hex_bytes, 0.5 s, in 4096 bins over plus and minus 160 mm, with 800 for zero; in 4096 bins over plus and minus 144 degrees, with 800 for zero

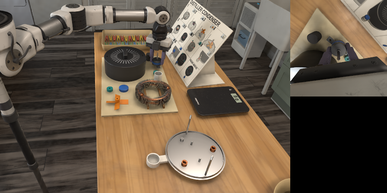R 88 586 1001, 0 100 0, 92 0 -39, 45. Base. Camera 632, 3 63 77, 100 -5 0

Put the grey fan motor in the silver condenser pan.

484A504497FF8027FFAF9800800800
